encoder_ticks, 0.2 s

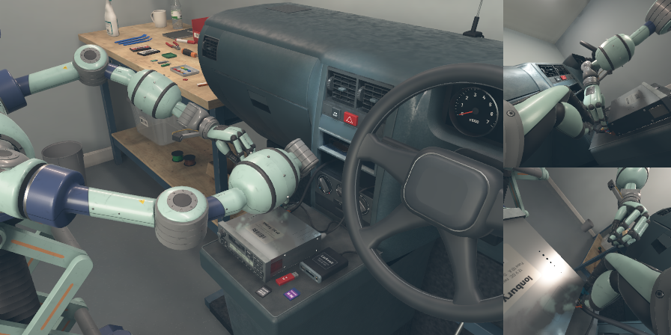R joints 74 48 -66 60 111 -76 -90, 649 -333 47, 26 1 -97, -3 100 1, 2, tips 13 34 125, 16 58 126, 7 45 63, -10 43 55. L joints 103 0 -126 68 -116 -19 -132, 619 -216 121, 18 -58 -79, -24 76 -61, 0, tips 14 -43 123, 21 -51 126, 4 -49 124, -12 -51 122. Torso joints 306. Camera 0 -1102 713, 51 71 -49, 80 -60 -2
2886,2590,1294,2735,3307,1184,1022,2,13,34,125,16,58,126,7,45,63,-10,43,55,3217,2053,612,2826,726,1834,542,0,14,-43,123,21,-51,126,4,-49,124,-12,-51,122,306

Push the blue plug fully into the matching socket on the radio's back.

2890,2583,1294,2721,3306,1180,1017,0,16,44,122,18,47,123,7,45,63,-10,43,55,3217,2053,612,2826,726,1834,543,0,15,-48,121,20,-45,124,4,-48,124,-12,-51,122,306
